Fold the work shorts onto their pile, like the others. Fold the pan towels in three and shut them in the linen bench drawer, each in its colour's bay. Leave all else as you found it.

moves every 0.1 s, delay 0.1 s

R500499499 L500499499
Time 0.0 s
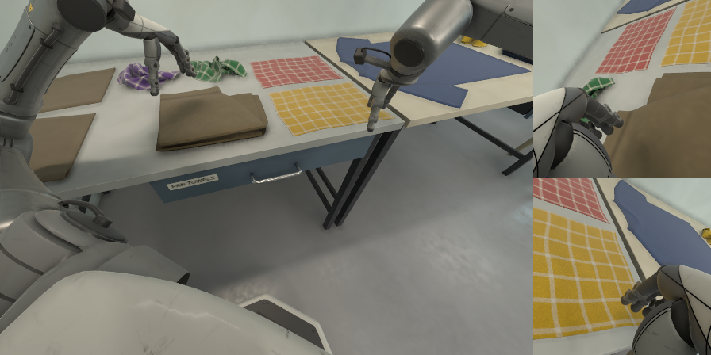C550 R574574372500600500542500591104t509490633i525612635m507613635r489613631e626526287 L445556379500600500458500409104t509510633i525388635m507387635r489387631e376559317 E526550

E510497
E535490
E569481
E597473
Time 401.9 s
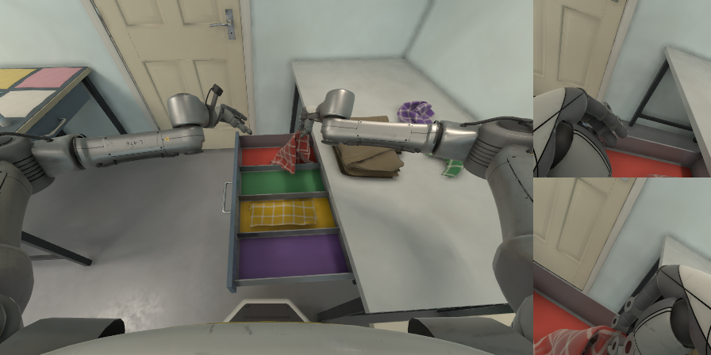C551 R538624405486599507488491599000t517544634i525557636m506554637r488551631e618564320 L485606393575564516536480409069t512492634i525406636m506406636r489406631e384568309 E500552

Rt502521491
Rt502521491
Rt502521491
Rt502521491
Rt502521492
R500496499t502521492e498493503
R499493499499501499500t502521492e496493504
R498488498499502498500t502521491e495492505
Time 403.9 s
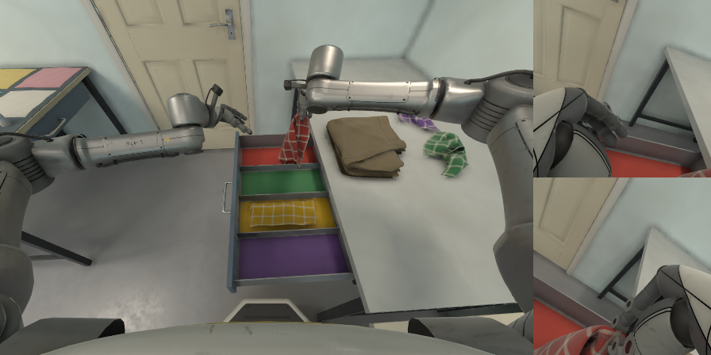C551 R534602403502600499500501600000t517544634i525557636m506554637r488551631e608546328 L485606393575564516536480409069t512492634i525406636m506406636r489406631e384569309 E500552

R496481498497504495500t502521491
R496481498498504495500t502521491
R495482498498504494500t502521491
R494481499497504494500t502521492
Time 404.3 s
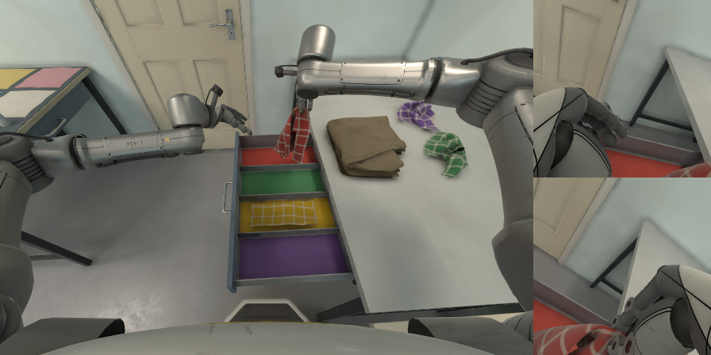C551 R533594403509599495506505600000t517544634i525557636m506554637r488551631e603540331 L485606393575564516536480409069t512492634i525406636m506406636r489406631e384568309 E500552

R494481499497504495500t502521492
R494482498498504496500t502521492
R495484498498503496500t502521491
R496488498498502497500t502521491
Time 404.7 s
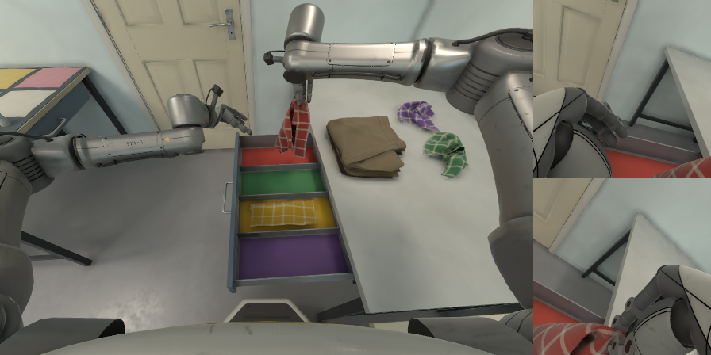C551 R531587402515598490513508599000t517544634i525557636m506554637r488551631e596535333 L485606393575564516536480409069t512492634i525406636m506406636r489406631e384568309 E500552

R498491499499502498500t502521491
R500495499500501498500t502521492
Rt502521492
Rt502521492
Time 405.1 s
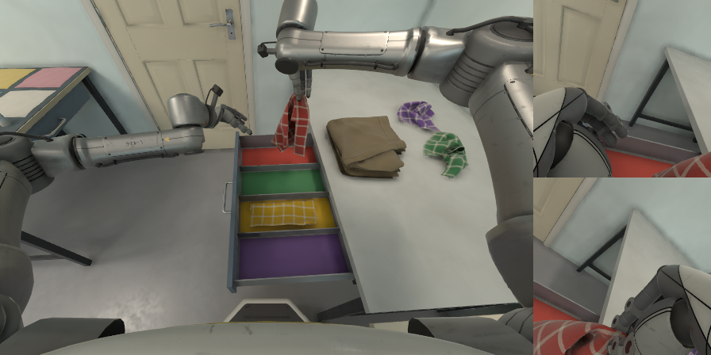C551 R529583402519597488516509598000t517544634i525557636m506554637r488551631e592532334 L485606393575564516536480409069t512492634i525406636m506406636r489406631e384568309 E500552

Rt502521491
Rt502521491
Rt502521491
Rt502521492
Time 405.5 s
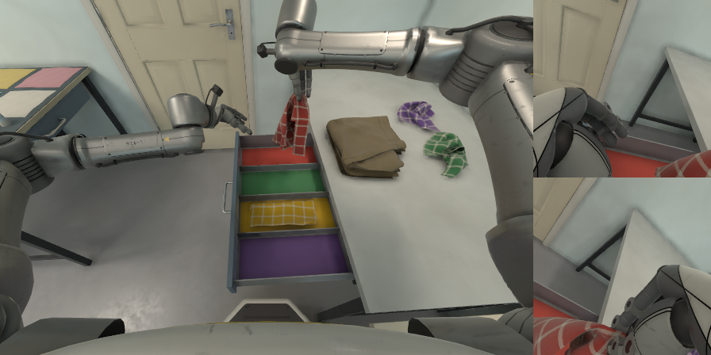C551 R529583402519597488516509598000t517544634i525557636m506554637r488551631e592532334 L485606393575564516536480409069t512492634i525406636m506406636r489406631e384568309 E500552

Rt502521492
Rt502521492
Rt502521491
Rt502521491
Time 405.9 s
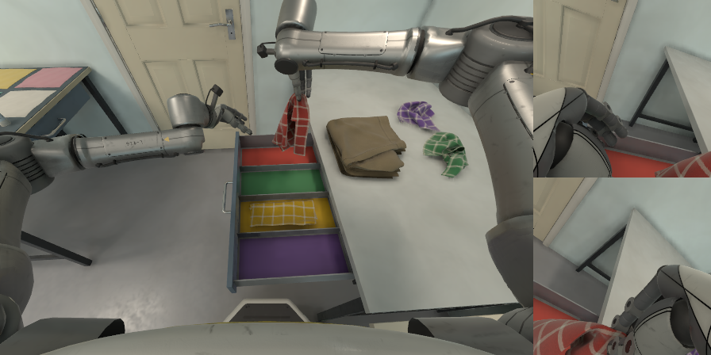C551 R529583402519597488516509598000t517544634i525557636m506554637r488551631e592532334 L485606393575564516536480409069t512492634i525406636m506406636r489406631e384568309 E500552

Rt502521491
Rt502521492
Rt502521492
Rt502521492
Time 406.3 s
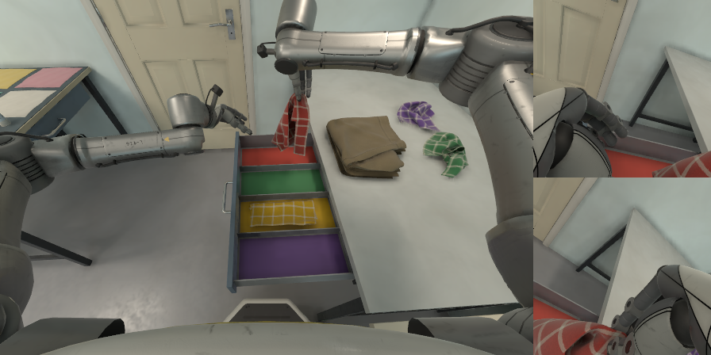C551 R529583402519597488516509598000t517544634i525557636m506554637r488551631e592532334 L485606393575564516536480409069t512492634i525406636m506406636r489406631e384568309 E500552

R501499499t502521491
Rt502521491
Rt502521491
Rt502521492
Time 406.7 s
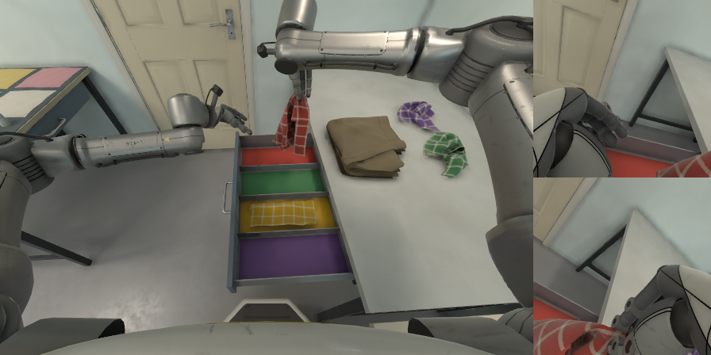C551 R529583402519597488516509598000t517544634i525557636m506554637r488551631e592532334 L485606393575564516536480409069t512492634i525406636m506406636r489406631e384568309 E500552

Rt502521492
Rt502521492
Rt502521491
Rt502521491
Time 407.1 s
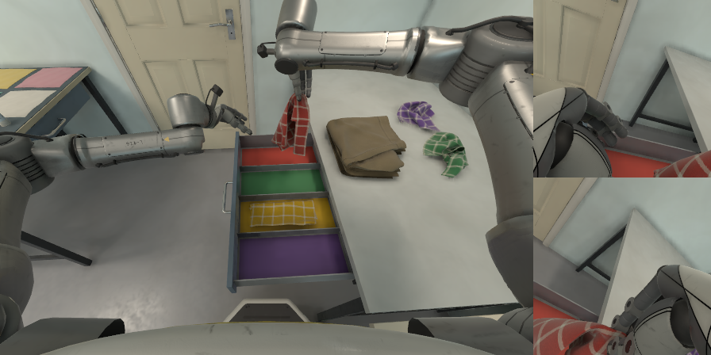C551 R530583402519597488516509598000t517544634i525557636m506554637r488551631e592532334 L485606393575564516536480409069t512492634i525406636m506406636r489406631e384568309 E500552

Rt502521491
Rt502521492
Rt502521492
Rt502521492
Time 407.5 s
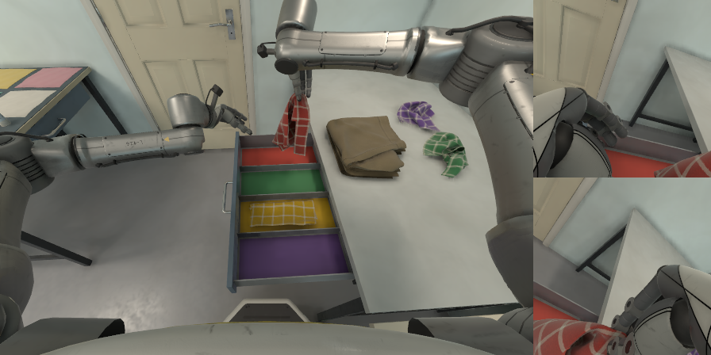C551 R530583402519597488516509598000t517544634i525557636m506554637r488551631e592532334 L485606393575564516536480409069t512492634i525406636m506406636r489406631e384568309 E500552

Rt502521491
Rt502521491
Rt502521491
Rt502521492
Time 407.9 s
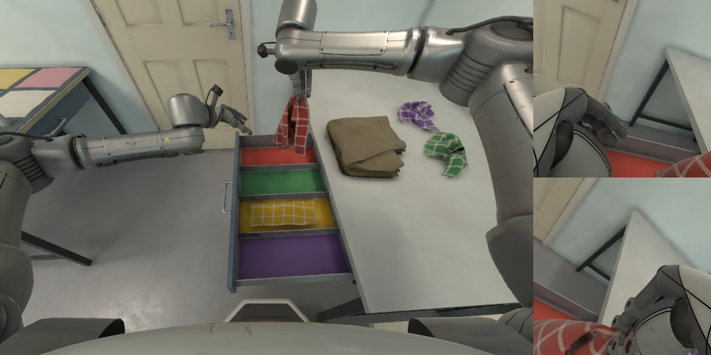C551 R530583402519597488516509598000t517544634i525557636m506554637r488551631e592532334 L485606393575564516536480409069t512492634i525406636m506406636r489406631e384568309 E500552

Rt502521492
Rt502521492
Rt502521491
Rt502521491
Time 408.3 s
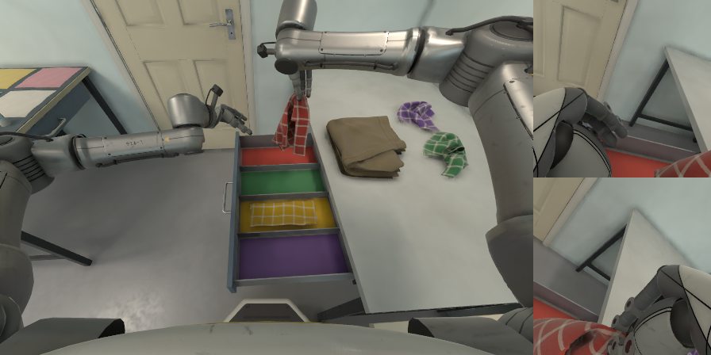C551 R530583402519597488516509598000t517544634i525557636m506554637r488551631e592532334 L485606393575564516536480409069t512492634i525406636m506406636r489406631e384568309 E500552

Rt502521491
Rt502521492
Rt502521492
Rt502521492
Rt502521491
